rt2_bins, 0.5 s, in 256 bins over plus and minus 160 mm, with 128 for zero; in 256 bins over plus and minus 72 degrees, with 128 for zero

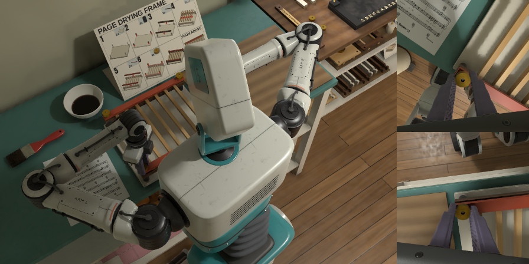R 290 -218 105, 0 0 -100, 39 92 0, 25. L 330 89 107, 0 0 -100, 54 -84 0, 27. Base. Camera -356 416 1438, 42 -35 -84, -66 -75 -2

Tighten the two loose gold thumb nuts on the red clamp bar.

0 128 128 128 128 128 40 221 128 128 128 128 128 24 225 128 128 128
